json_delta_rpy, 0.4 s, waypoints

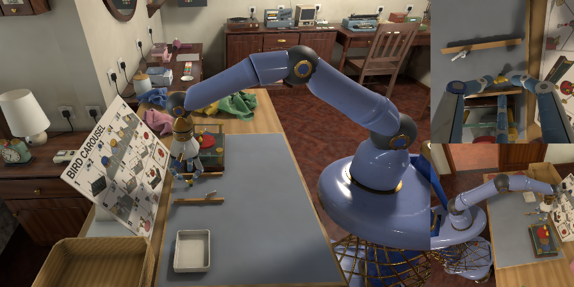R 651 -39 69, 0 0 -100, 80 -60 0, 38, tips 0 -27 146, 23 13 147, -23 13 147. Base. Camera 557 602 648, 0 -81 -58, -100 2 -3

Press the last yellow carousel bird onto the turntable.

{"arm": {"position": {"x": -3.4, "y": -1.7, "z": -14.0}, "rotation": {"roll": 0.0, "pitch": 0.0, "yaw": 0.5}, "thumb": {"thumb_x": 0.0, "thumb_y": -0.1, "thumb_z": 0.0}, "index": {"index_x": -0.2, "index_y": -0.2, "index_z": 0.0}, "middle": {"middle_x": 0.2, "middle_y": -0.1, "middle_z": 0.0}}, "base": {"forward": 0.0, "left": 0.2, "turn_left": 0.0}}
